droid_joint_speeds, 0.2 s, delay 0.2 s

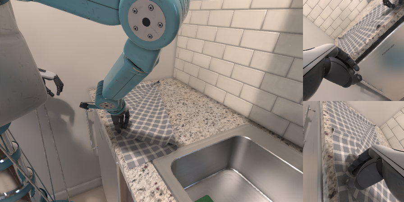R joints -2 84 -66 125 -26 -41 105, 233 -359 927, 1 0 -100, 100 5 1, 16, tips 15 29 125, 21 60 126, 4 61 125. L joints 1 26 -43 123 16 -56 3, 308 31 976, 12 -13 -98, -66 73 -18, 10, tips 15 -34 124, 21 -59 125, 4 -60 125. Torso joints 491. Camera -243 -619 1324, 85 25 -46, 30 -95 5

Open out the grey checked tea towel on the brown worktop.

[0.00, 0.00, 0.00, 0.00, -0.01, 0.00, 0.00, 1.00, 0.000, 0.015, -0.004, 0.001, -0.022, -0.006, 0.000, -0.022, -0.004, 0.00, 0.00, 0.00, 0.00, 0.00, 0.00, 0.00, 0.90, 0.000, 0.000, 0.000, 0.000, 0.000, 0.000, 0.000, 0.000, 0.000, 0.000]
